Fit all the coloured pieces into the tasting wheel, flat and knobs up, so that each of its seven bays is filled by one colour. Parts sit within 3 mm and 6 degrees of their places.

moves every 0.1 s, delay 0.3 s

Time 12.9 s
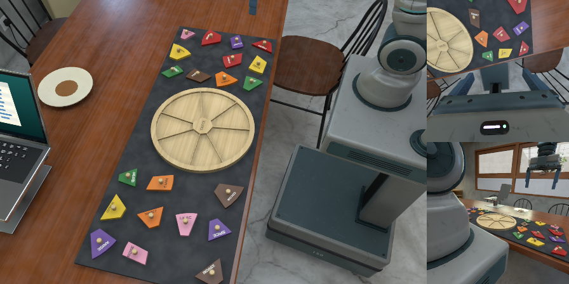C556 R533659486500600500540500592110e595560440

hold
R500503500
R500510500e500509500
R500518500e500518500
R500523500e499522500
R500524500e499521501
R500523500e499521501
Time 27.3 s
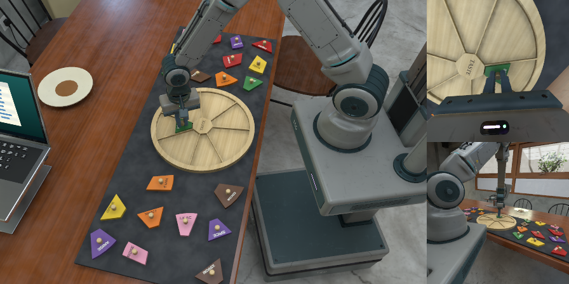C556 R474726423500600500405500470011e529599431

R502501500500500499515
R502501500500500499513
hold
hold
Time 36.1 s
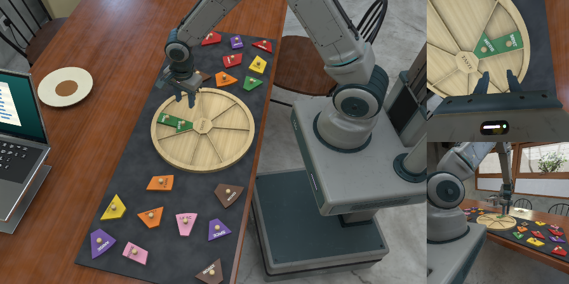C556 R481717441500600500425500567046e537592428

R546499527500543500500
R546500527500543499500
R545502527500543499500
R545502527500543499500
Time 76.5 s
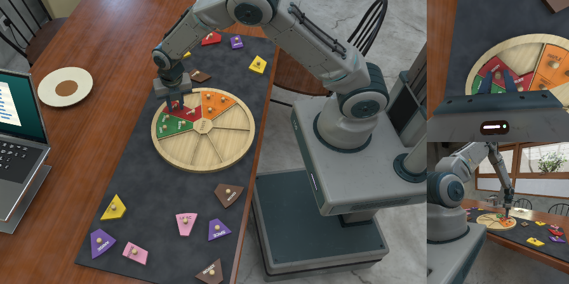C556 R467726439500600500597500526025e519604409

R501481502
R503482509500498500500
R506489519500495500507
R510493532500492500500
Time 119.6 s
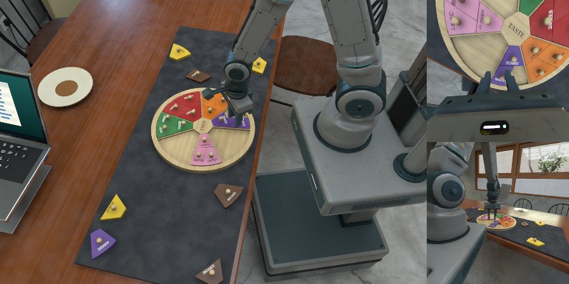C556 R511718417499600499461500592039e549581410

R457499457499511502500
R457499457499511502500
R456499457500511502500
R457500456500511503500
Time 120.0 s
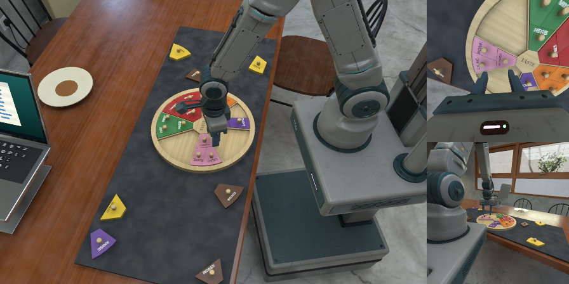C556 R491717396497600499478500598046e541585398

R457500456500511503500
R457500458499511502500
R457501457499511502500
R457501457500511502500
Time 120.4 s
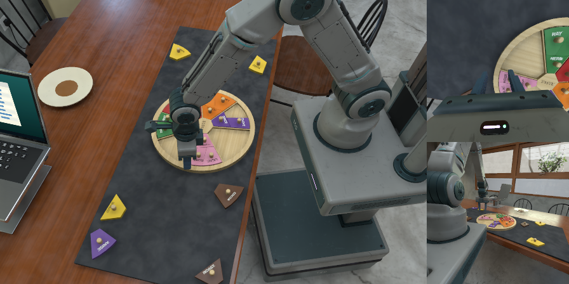C556 R474717379494600500493500600046e533592385

R457501457500511502500
R457502458500511503500
R457503458500511503500
R457502457500511502500
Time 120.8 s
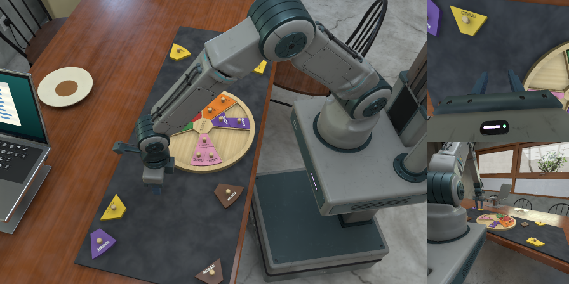C556 R455717360492600501510500599046e524604373

R457503458500511502500
R461505463500510502500
R468507469500509502500
R477510478500506502500
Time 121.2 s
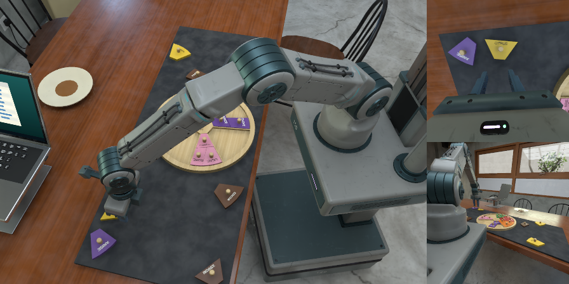C556 R437717341489599503527500596046e516622361

R485512486500503502500
R493508494
R498502498
R499499500500500500500
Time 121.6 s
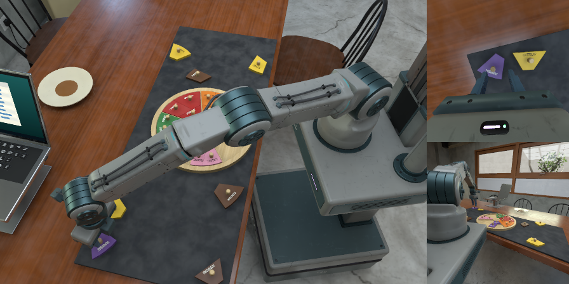C556 R424721329488599505538500592046e510641357

hold
hold
hold
hold
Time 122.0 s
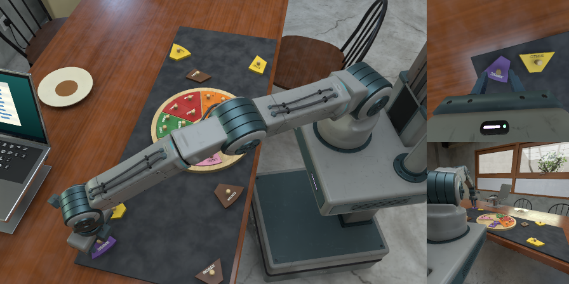C556 R423722328487599506539500592046e509643357

R500506501
R500512501
R500512501
R500507500500500500460
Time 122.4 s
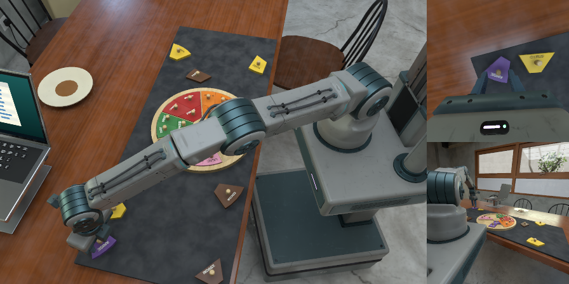C556 R423724328487599506539500592046e509643357

R500503500500500500460
R500501500500500500460
R500500500500500500487
R500498500
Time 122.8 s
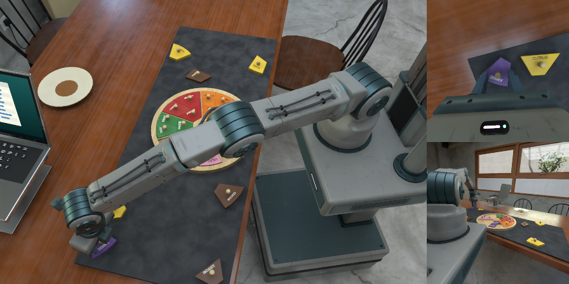C556 R423727328487599506539500592013e509646357

R500489500
R501480502
R507478508500498500500
R513480515500495500500
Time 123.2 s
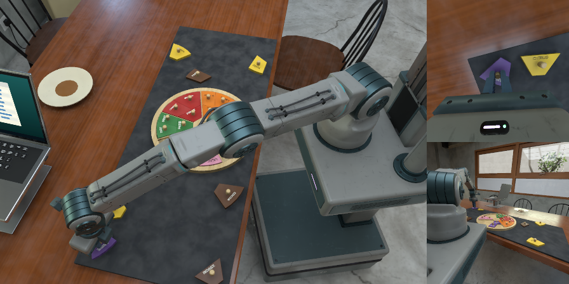C556 R423725328487599506539500592012e509645357

R522484525500491500500
R531488535500488500500
R538492543500485500500
R541496547500484500500
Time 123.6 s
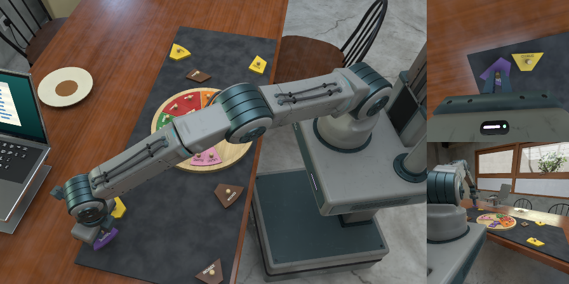C556 R428717335487599505532500595012e514628359

R543498549500483499500
R544498549501483499500
R543498549501483499500
R543499549500483499500
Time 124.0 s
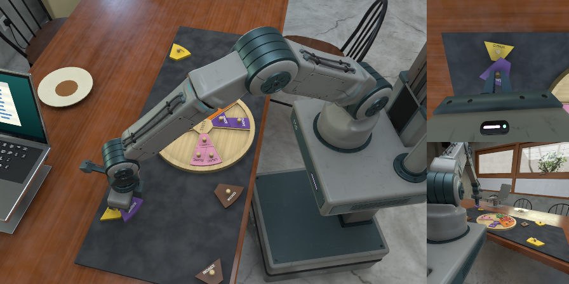C556 R448715358485599500505501600012e523606372

R543499549500484499500
R543499549500484499500
R543500548500483499500
R543500549500483500500
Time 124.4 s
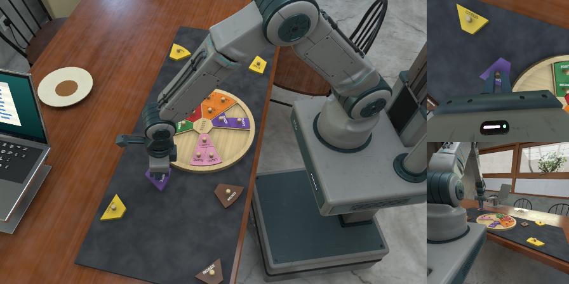C556 R464714376486599497482500598012e532593388

R543500549501483500500
R543501549501483499500
R542501548500483499500
R542501549500483500500
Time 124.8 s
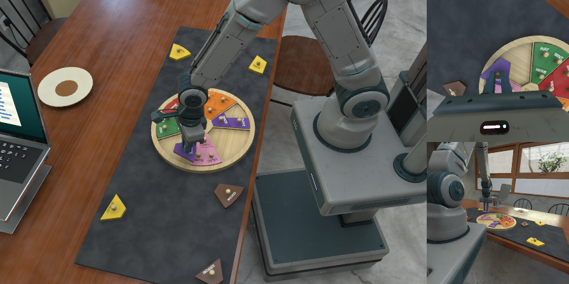C556 R483714398487599494458500591012e541585405

R543501549500483500500
R542502548500484500500
R538503544500485500500
R533505537500487499500
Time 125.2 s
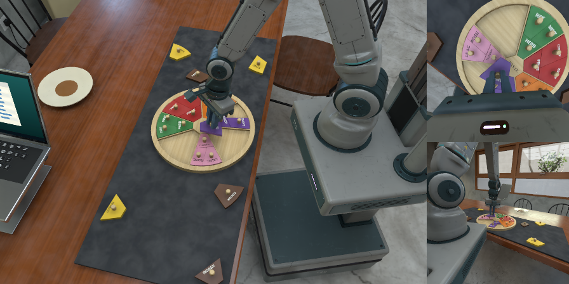C556 R502715419489599491436500577012e552581421

R523506526501491499500
R514506516501495500500
R507504508
R502501503500499500500
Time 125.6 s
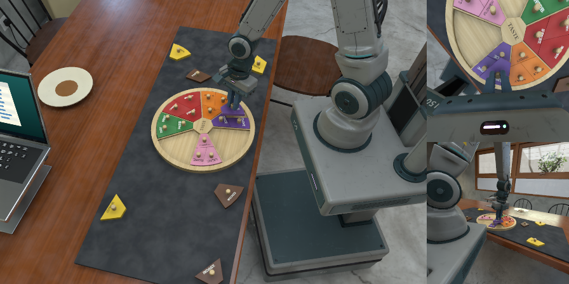C556 R516717435491599489423500563012e560581433

hold
hold
R500507498502500494500
R500513497503500489500
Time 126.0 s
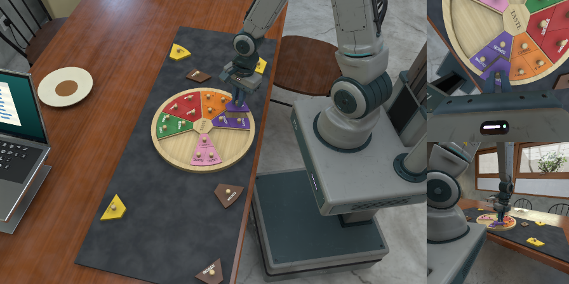C556 R517718437491599489421500561012e561582434

R499514498503500492500
R500511500
R498506499
R495503497500500501500
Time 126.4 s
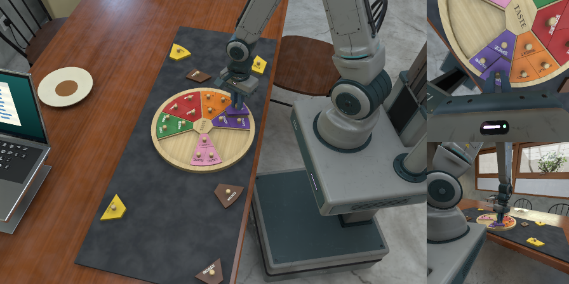C556 R517722436502600492421506561012e552584432

R497505498498500505500
R500507499496500510500
R500505499497500508500
hold
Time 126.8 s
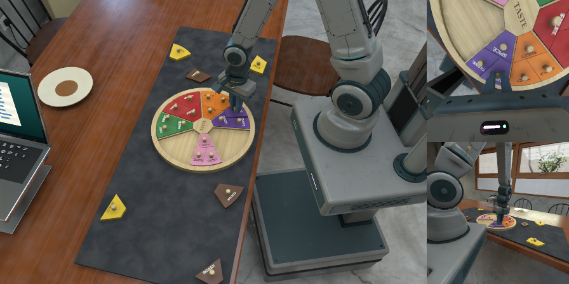C556 R516725436499600492421504562012e551586434

R500501499
hold
R500501499499500501514
R500501499499500501512
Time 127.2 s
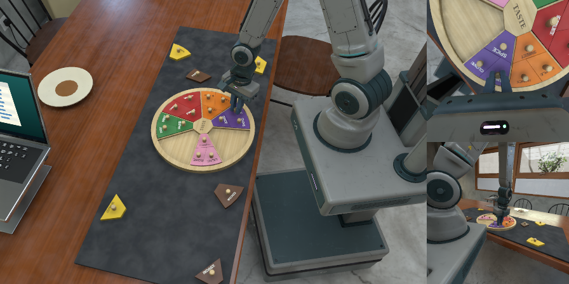C556 R516726436492599490421500562012e553586438

R500501500500500500500
R500500500
R500498499
R501489500
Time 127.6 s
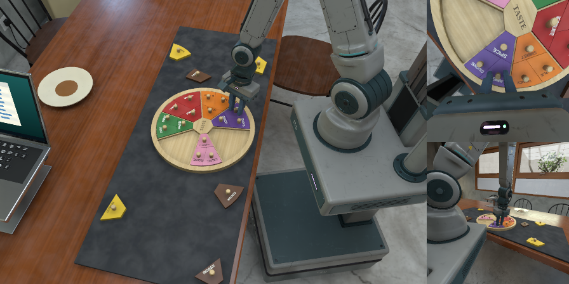C556 R516726436491599489421500562024e553587439

R499481499
R493482494500503500500
R486488487500508499508
R476493478501514499500
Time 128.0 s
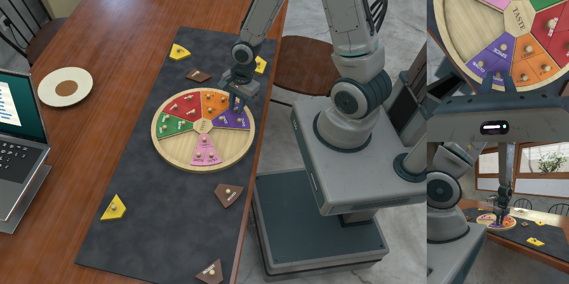C556 R516722435491599489421500562024e557584436

R467495470501518499515
R461497463501522498500
R457498461501524498507
R456498459501525499500
